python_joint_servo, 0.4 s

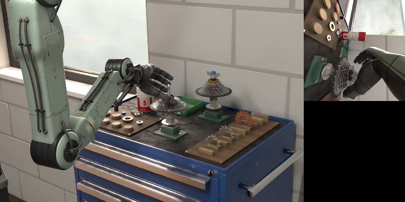R joints -35 -5 122 -8 -51 -54, 551 267 135, 79 -17 -59, 28 95 10, 104, tips 20 -2 149, 27 115 150, 5 126 150, -17 127 145. Torso joints 820. Base. Camera -190 -1109 656, 42 85 -33, 89 -46 -5
arm.servo_j([-0.609, -0.093, 2.122, -0.133, -0.886, -0.949])
arm.gripper.move(0.104)
arm.move_thumb(0.020, -0.002, 0.149)
arm.move_index(0.027, 0.115, 0.150)
arm.move_middle(0.005, 0.126, 0.150)
arm.move_ring(-0.017, 0.127, 0.145)
torso.move(0.820)
base.move(0.000, 0.000, 0.000)

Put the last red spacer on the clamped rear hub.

arm.servo_j([-0.628, -0.088, 2.150, -0.150, -0.920, -0.934])
arm.gripper.move(0.103)
arm.move_thumb(0.019, -0.003, 0.149)
arm.move_middle(0.005, 0.123, 0.150)
arm.move_ring(-0.017, 0.124, 0.145)
